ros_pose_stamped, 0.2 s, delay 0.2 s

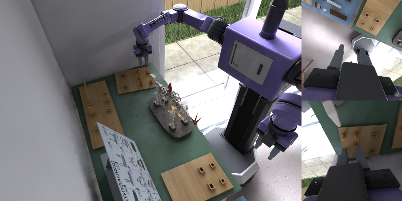R 401 -479 998, -2 -6 -100, 96 -29 -1, 24. L 459 319 1150, 0 0 -100, 0 -100 0, 40. Base. Camera 967 418 1822, -38 -56 -74, -80 59 -4
right_pose: {position: {x: 0.4012, y: -0.4789, z: 0.9975}, orientation: {x: 0.802, y: 0.597, z: -0.028, w: 0.017}}
right_gripper: {position: 0.0236}
left_pose: {position: {x: 0.4593, y: 0.3190, z: 1.1505}, orientation: {x: -1.000, y: -0.001, z: 0.000, w: 0.000}}
left_gripper: {position: 0.0405}
base: {forward: 0.0000, left: 0.0000, turn_left: 0.000}

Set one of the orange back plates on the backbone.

right_pose: {position: {x: 0.3861, y: -0.5515, z: 0.9331}, orientation: {x: 0.829, y: 0.560, z: -0.008, w: 0.004}}
left_pose: {position: {x: 0.4593, y: 0.3191, z: 1.1505}, orientation: {x: -1.000, y: -0.001, z: 0.000, w: 0.001}}
